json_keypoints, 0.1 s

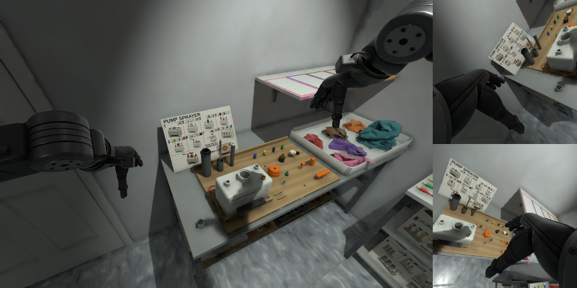R 517 -270 524, 0 0 -100, 100 0 0, 81, tips 13 -10 103, 18 89 104, 3 89 105, -11 90 102, -24 88 86. L 442 200 394, 0 0 -100, -100 0 0, 81, tips 13 10 103, 18 -89 104, 3 -90 105, -11 -90 102, -24 -88 86. Base. Head -1 36. Camera 140 -1 716, 80 -2 -60, -2 -100 0
{"right": {"points": [517.7, -269.8, 644.1, 467.2, -269.8, 524.2, 567.8, -269.8, 524.0], "thumb": [12.5, -10.3, 103.3], "index": [17.8, 89.0, 104.3], "middle": [3.3, 89.5, 105.3], "ring": [-10.6, 89.9, 102.2], "little": [-23.7, 87.8, 85.8]}, "left": {"points": [442.5, 200.1, 513.8, 391.9, 200.1, 393.9, 492.5, 200.1, 393.7], "thumb": [12.6, 10.4, 103.3], "index": [17.7, -89.1, 104.2], "middle": [3.3, -89.6, 105.2], "ring": [-10.5, -90.1, 102.1], "little": [-23.6, -87.9, 85.7]}, "base": [0.0, 0.0, 0.000], "head": [-0.022, 0.636]}

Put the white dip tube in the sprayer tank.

{"right": {"points": [517.0, -267.3, 645.3, 466.5, -267.6, 525.3, 567.1, -267.5, 525.2]}, "left": {"points": [441.9, 202.0, 514.2, 391.4, 202.1, 394.3, 492.0, 202.0, 394.1]}, "base": [4.9, -8.7, 0.009]}
